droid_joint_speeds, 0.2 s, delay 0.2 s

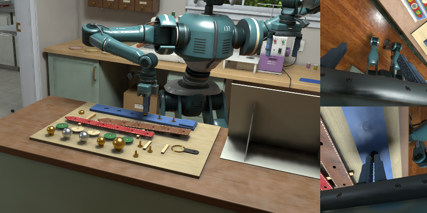R joints 94 90 -112 139 -104 78 -7, 269 -326 54, 0 0 -100, -85 53 0, 6. L joints -33 133 59 113 129 -90 56, 364 204 322, 0 0 -100, 0 -100 0, 110. Torso joints 380. Base. Camera 1588 -613 581, -90 24 -35, 23 97 6

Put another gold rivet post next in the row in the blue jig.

[-0.03, -0.01, -0.02, -0.01, -0.04, -0.03, 0.01, 1.00, 0.00, 0.00, 0.00, 0.00, 0.00, 0.00, 0.00, 0.00, 0.000, 0.000, 0.000, 0.00]
